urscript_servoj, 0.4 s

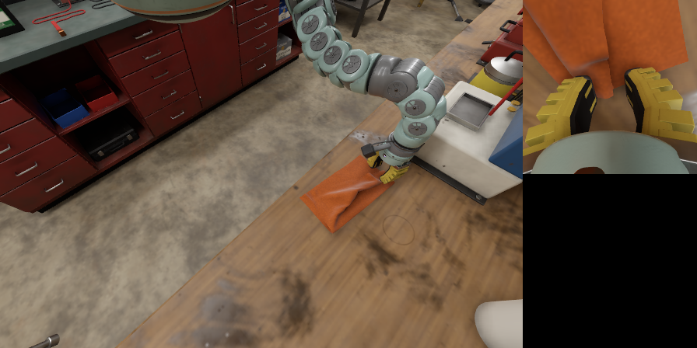R joints 9 11 29 14 46 -34 120, 525 -298 17, 1 -2 -100, -37 93 -2, 30. Torso joints 737. Camera 202 -629 522, -1 52 -85, 100 2 0
servoj([0.1657, 0.1964, 0.5053, 0.2479, 0.7943, -0.5931, 2.1002])
rq_move(167)
set_torso([0.737])

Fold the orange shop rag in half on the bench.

servoj([0.1739, 0.1998, 0.5087, 0.2509, 0.8035, -0.6016, 2.0902])
rq_move(171)
